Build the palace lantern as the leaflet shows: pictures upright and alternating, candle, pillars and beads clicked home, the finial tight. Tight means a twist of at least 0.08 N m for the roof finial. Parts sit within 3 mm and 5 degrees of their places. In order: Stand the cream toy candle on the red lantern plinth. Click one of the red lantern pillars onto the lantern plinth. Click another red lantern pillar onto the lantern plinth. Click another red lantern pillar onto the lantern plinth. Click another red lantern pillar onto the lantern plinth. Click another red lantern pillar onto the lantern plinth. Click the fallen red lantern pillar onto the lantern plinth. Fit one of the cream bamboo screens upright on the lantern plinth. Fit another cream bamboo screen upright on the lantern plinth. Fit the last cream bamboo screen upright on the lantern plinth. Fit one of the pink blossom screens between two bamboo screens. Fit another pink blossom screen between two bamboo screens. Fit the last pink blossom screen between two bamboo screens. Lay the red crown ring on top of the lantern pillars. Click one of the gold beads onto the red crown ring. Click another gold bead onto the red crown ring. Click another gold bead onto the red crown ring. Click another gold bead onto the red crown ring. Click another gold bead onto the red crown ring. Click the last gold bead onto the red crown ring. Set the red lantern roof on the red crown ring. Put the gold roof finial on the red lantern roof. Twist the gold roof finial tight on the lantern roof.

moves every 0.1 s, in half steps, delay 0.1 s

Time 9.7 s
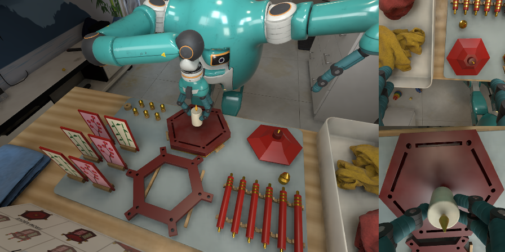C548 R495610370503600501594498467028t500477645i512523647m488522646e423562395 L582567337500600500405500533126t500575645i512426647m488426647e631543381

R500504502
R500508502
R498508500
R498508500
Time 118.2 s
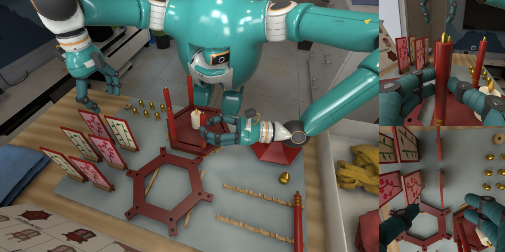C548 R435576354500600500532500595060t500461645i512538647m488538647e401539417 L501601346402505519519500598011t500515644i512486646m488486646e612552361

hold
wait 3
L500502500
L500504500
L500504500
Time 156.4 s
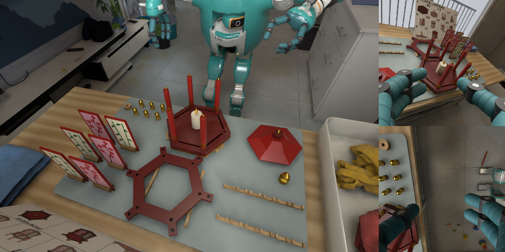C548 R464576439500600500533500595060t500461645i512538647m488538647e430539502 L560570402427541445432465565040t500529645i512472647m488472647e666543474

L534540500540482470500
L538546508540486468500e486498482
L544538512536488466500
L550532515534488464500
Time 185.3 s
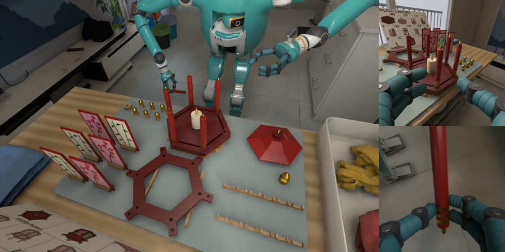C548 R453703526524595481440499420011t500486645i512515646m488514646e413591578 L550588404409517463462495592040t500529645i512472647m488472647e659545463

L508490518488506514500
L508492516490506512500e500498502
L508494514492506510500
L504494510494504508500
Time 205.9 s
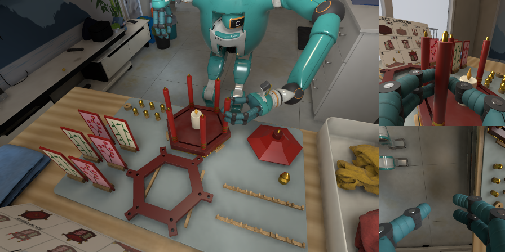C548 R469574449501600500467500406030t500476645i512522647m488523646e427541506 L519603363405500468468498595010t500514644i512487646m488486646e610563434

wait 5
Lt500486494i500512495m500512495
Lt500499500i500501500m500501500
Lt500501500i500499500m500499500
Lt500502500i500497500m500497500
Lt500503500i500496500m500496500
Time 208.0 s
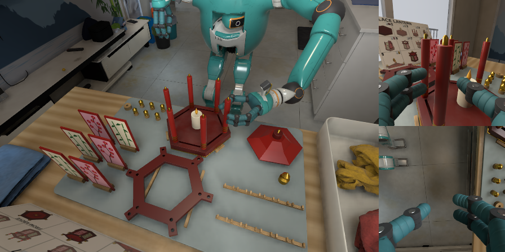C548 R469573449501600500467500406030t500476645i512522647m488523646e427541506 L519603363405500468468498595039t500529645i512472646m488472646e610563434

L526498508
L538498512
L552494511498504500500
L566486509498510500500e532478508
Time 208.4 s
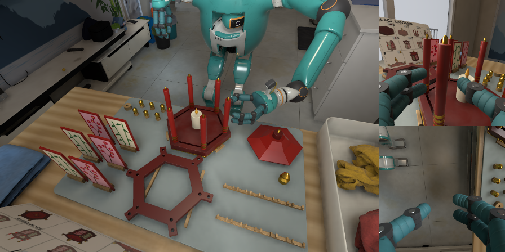C548 R469573449501600500467500406030t500476645i512522647m488523646e427541506 L524603364405500467467498595039t500529645i512472646m488472646e615562435

L574480507498514500500
L572478505498516500500
L558480503500516500500
L538486502500512500500
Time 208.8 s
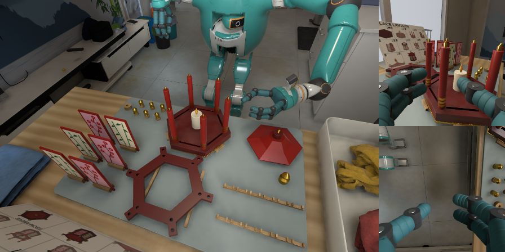C548 R469573449501600500467500406030t500476645i512522647m488523646e427541506 L539599366403500476476500597040t500529645i512472646m488472646e622558437

L520492502
L508498500
hold
hold
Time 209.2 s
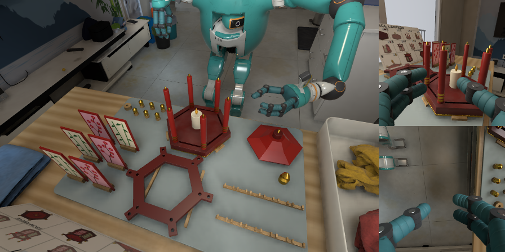C548 R469573449501600500467500406030t500476645i512522647m488523646e427541506 L545597367402500481481500598040t500529645i512472646m488472646e623557437

L500500500
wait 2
L500502500
hold
L500502500
hold
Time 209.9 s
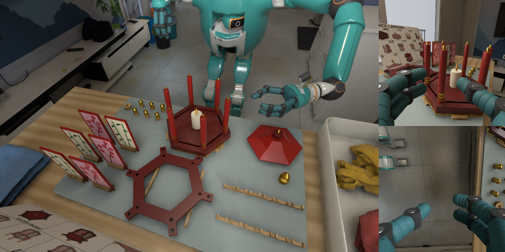C548 R469573449501600500467500406030t500476645i512522647m488523646e427541506 L545598367402500481481500598040t500529645i512472646m488472646e623558437

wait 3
L500500502 B501500500
L502500504 B502500500
B503500500
L502500504 B503499500
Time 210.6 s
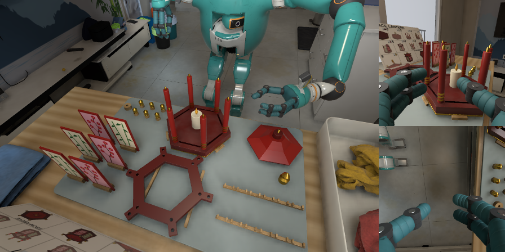C548 R469573448501600500467500406030t500476645i512522647m488523646e427541505 L545598367402500481481500598040t500529645i512472646m488472646e624557437

L504500506 B503499500
L504500508 B504499500
L504500508 B505499500
L506500508 B505499500
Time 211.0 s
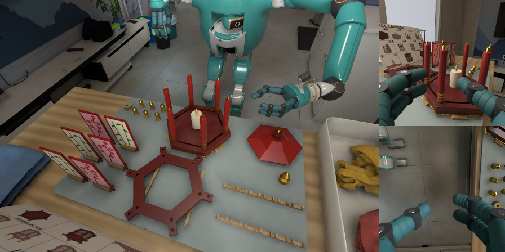C548 R468573447501600500467500406030t500476645i512522647m488523646e426541504 L544598367402500481481500598040t500529645i512472646m488472646e624557436

L506500510 B506499500
L508500514 B506499500
L508500514 B507499500
L508500514 B508499500
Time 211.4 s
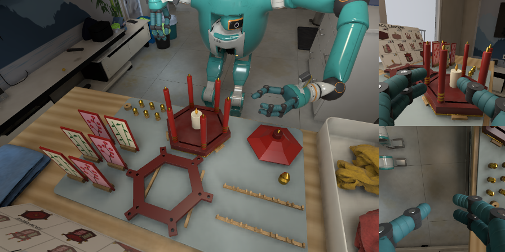C548 R466573445501600500467500406030t500476645i512522647m488523646e425541502 L545598367402500481481500598040t500529645i512472646m488472646e625556435

L506500514 B508499500
L508502514 B509498500
L510500516 B509498500
L510500518 B510498500
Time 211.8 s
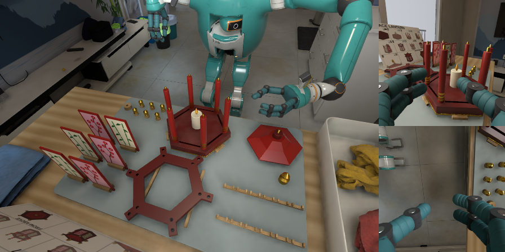C548 R464573441501600500467500406030t500476645i512522647m488523646e423541498 L545598367402500481481500598040t500529645i512472646m488472646e627554433

L510500520 B510498500
L512500520 B511498500
L510500520 B512498500
L512500522 B512498500
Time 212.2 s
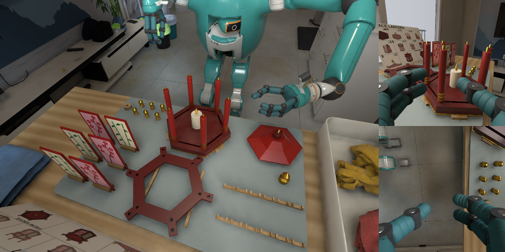C548 R462573438501600500467500406030t500476645i512522647m488523646e421541495 L545597367402500481481500598040t500529645i512472646m488472646e629553432

L512502522 B512498500
L514500524 B513498500
L514500524 B513498500
L512500524 B514498500
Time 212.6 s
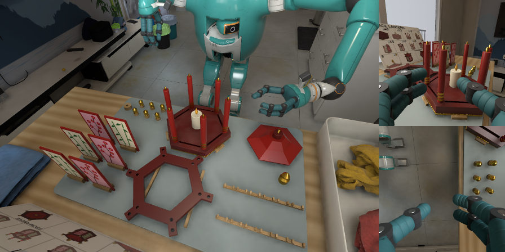C548 R460573433501600500467500406030t500476645i512522647m488523646e418541490 L545597367402500481481500598040t500529645i512472646m488472646e631551430

L514500524 B514497500
L514500526 B515497500
L514500526 B515497500
L514500526 B515497500
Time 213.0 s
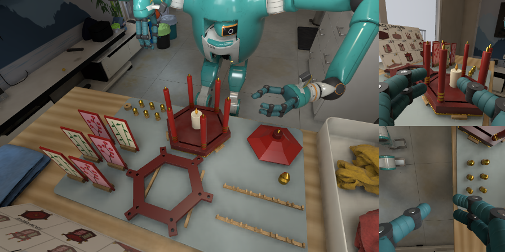C548 R456573427501600500467500406030t500476645i512522647m488523646e414541483 L545598367402500481481500598040t500529645i512472646m488472646e633550427

L516500528 B515497500
L516498530 B516498500
L516500528 B516498500
L516502528 B516497500
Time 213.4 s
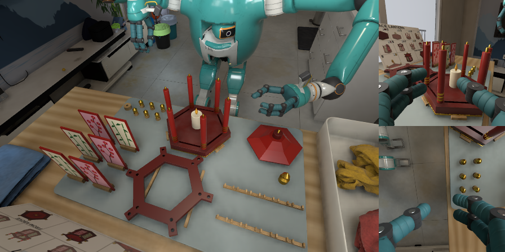C548 R453573421501600500467500406030t500476645i512522647m488523646e412541479 L545597367402500481481500598040t500529645i512472646m488472646e634549426

L516500530 B516497500
L516498532 B517497500
L516500530 B517497500
L518502528 B517497500
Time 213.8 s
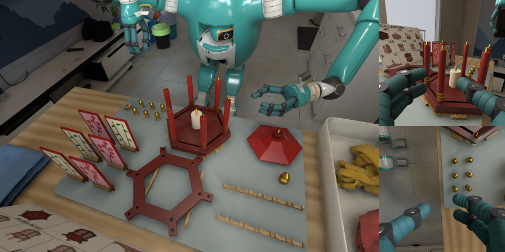C548 R449573414501600500467500406030t500476645i512522647m488523646e407541471 L545598367402500481481500598040t500529645i512472646m488472646e636548424

L518500530 B517497500
L516500532 B518497500
L516500532 B518497500
L518500532 B518497500
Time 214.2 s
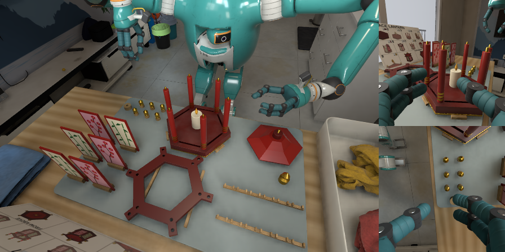C548 R446573408501600500467500406030t500476645i512522647m488523646e405541466 L545598367402500481481500598040t500529645i512472646m488472646e637548423

L518500530 B517497500
L518500532 B517497500
L516500532 B517497500
L516500532 B518497500
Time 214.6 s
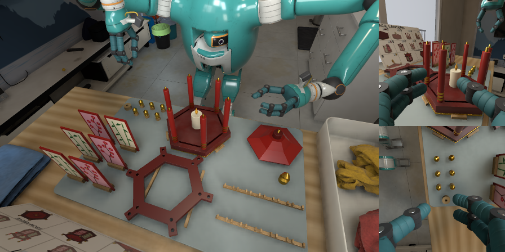C548 R442573402501600500467500406030t500476645i512522647m488523646e401541459 L545598367402500481481500598040t500529645i512472646m488472646e638548422

L516500530 B517497500
L518500530 B517496500
L518500532 B517496500
L516500532 B518497500
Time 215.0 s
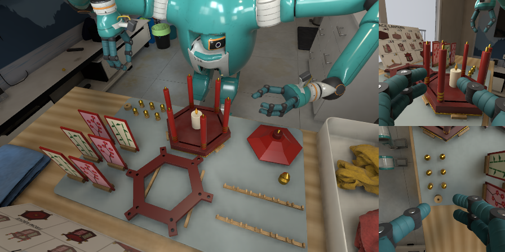C548 R438573394501600500467500406030t500476645i512522647m488523646e396541451 L545597368402500481481500598040t500529645i512472646m488472646e638548422

L516502530 B517498500
L518502528 B517497500
L518500530 B517497500
L514498530e514504534 B516497500
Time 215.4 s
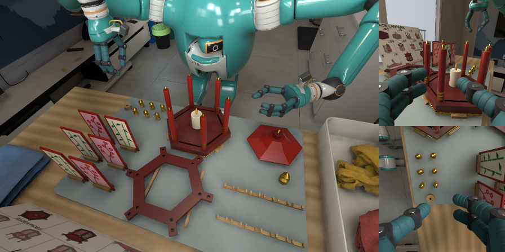C548 R434573388501600500467500406030t500476645i512522647m488523646e393541444 L545598367402500481481500598040t500529645i512472646m488472646e637547421

L514500530 B516497500
L516500528 B516497500
L516498528 B516497500
L514500528 B515497500
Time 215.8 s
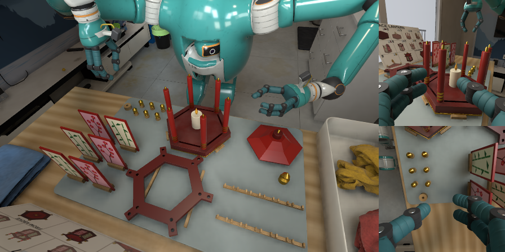C548 R431573382501600500467500406030t500476645i512522647m488523646e390542439 L545598367402500481481500598040t500529645i512472646m488472646e637548422

L516500528e512502532 B515498500
L514500526 B515498500
L514500524 B515497500
L514504524 B514497500
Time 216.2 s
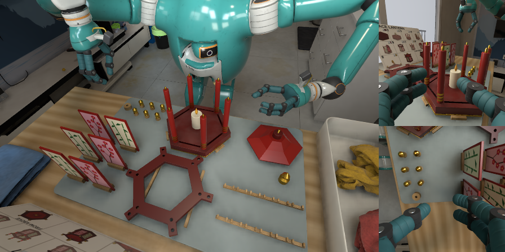C548 R428573377501600500467500406030t500476645i512522647m488523646e387540434 L545598368402500481481500598040t500529645i512472646m488472646e636548423

L512498524 B513498500
L514498526 B513498500
L514500524 B513498500
L512500522 B513498500
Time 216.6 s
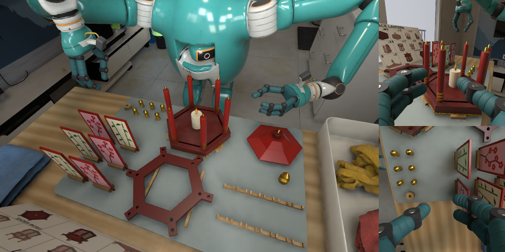C548 R425573371501600500467500406030t500476645i512522647m488523646e384541429 L545597368402500481481500598040t500529645i512472646m488472646e634547424

L510500520 B512498500
L510500520 B511498500
L512500520e500500524 B510498500
L512500518 B510498500
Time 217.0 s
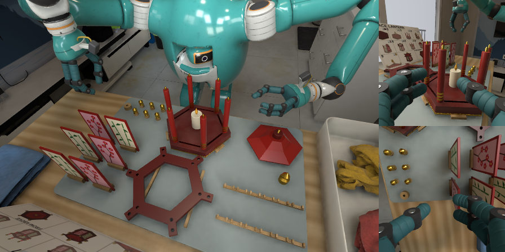C548 R423573367501600500467500406030t500476645i512522647m488523646e381541424 L545598368402500481481500598040t500529645i512472646m488472646e632546424

L510500518 B510498500
L508498518 B510498500
L508500516 B509498500
L508500514 B508499500
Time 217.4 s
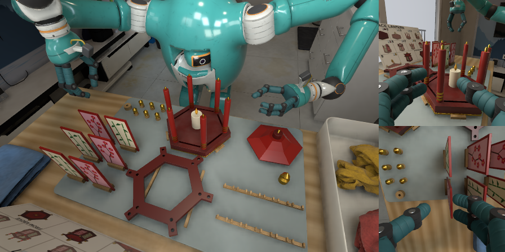C548 R420573363501600500467500406030t500476645i512522647m488523646e379541419 L545598368402500481481500598040t500529645i512472646m488472646e629545425

L508500514 B507499500
L508502512 B507499500
L506502512 B507499500
L504500510 B506499500
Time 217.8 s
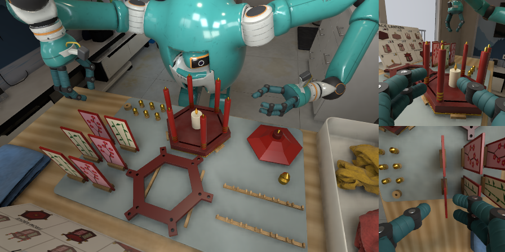C548 R419573360501600500467500406030t500476645i512522647m488523646e377541416 L545598368402500481481500598040t500529645i512472646m488472646e628544424

L504500508 B505499500
L504498508 B504499500
L504500508e500502512 B504499500
L504500506 B504499500
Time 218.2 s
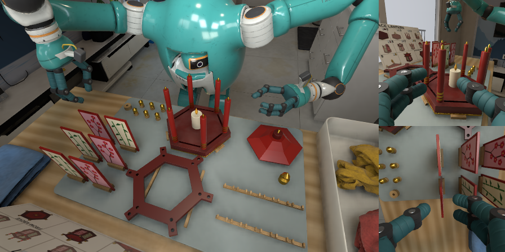C548 R418573358501600500467500406030t500476645i512522647m488523646e376541415 L545598368402500481481500598040t500529645i512472646m488472646e627544424

L502500504
L502500504 B502500500
hold
L502500502
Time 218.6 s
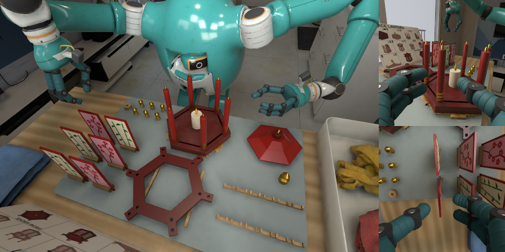C548 R417573357501600500467500406030t500476645i512522647m488523646e376541414 L545598368402500481481500598040t500529645i512472646m488472646e626544425

hold
hold
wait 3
R500502500
Re500496502 L500502500e502496494
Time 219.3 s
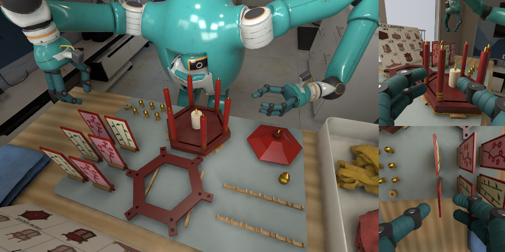C548 R417573357501600500467500406030t500476645i512522647m488523646e376542414 L545598368402500481481500598040t500529645i512472646m488472646e626544425

Re498492504 Le504494488
Re498488504 Le504492486
Re498488504 Le504490484
R500504500e498486506 Le504488480
